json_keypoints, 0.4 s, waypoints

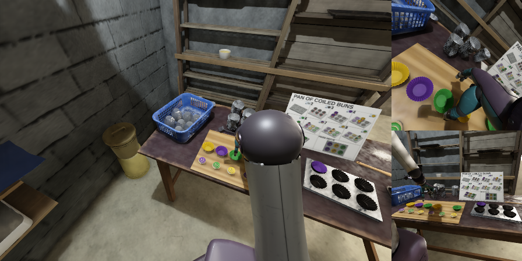R 592 163 97, 0 0 -100, 100 -7 0, 91, tips 15 -6 124, 24 100 125, 6 100 125, -10 40 66, -21 39 60. Camera 18 184 743, 66 26 -70, 36 -93 0
{"arm": {"points": [592.2, 162.7, 217.4, 537.0, 166.7, 97.4, 647.6, 158.9, 97.4], "thumb": [15.0, -6.0, 124.4], "index": [24.2, 100.3, 125.5], "middle": [6.2, 99.5, 124.8], "ring": [-9.9, 40.2, 65.9], "little": [-21.1, 39.0, 59.7]}}

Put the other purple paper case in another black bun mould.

{"arm": {"points": [580.1, 241.1, 203.7, 524.4, 237.6, 83.9, 634.7, 245.3, 83.4], "thumb": [15.1, -5.9, 124.5], "index": [24.1, 100.3, 125.5], "middle": [6.2, 99.7, 124.8], "ring": [-9.9, 40.2, 65.3], "little": [-21.6, 38.8, 59.8]}}
